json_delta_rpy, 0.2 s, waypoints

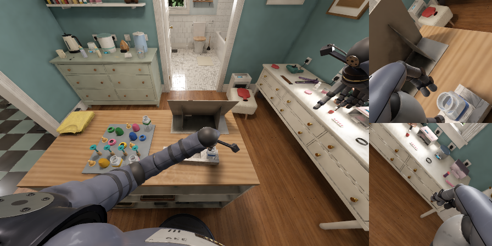R 604 -453 405, 0 0 -100, 43 -90 0, 96, tips 15 -12 123, 21 106 124, 4 106 125, -13 107 122, -28 104 102. L 498 -54 153, 2 0 -100, -96 27 -2, 38, tips 15 -19 124, 24 -73 125, 7 -72 125, -10 -43 56, -22 -41 51. Base. Camera 128 15 705, 66 14 -74, 20 -98 0

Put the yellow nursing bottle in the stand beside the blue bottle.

{"right": {"position": {"x": 0.0, "y": 0.6, "z": 0.5}, "thumb": {"thumb_x": 0.0, "thumb_y": 0.1, "thumb_z": 0.0}}, "left": {"position": {"x": -8.2, "y": 39.2, "z": 20.0}, "rotation": {"roll": 0.0, "pitch": 0.1, "yaw": 1.2}, "grip": 0.48, "thumb": {"thumb_x": 0.0, "thumb_y": 3.1, "thumb_z": 0.0}, "index": {"index_x": 0.0, "index_y": -4.7, "index_z": 0.0}, "middle": {"middle_x": 0.2, "middle_y": -4.7, "middle_z": 0.0}, "ring": {"ring_x": 0.0, "ring_y": 2.0, "ring_z": 7.0}, "little": {"little_x": 1.0, "little_y": 2.0, "little_z": 6.0}}}
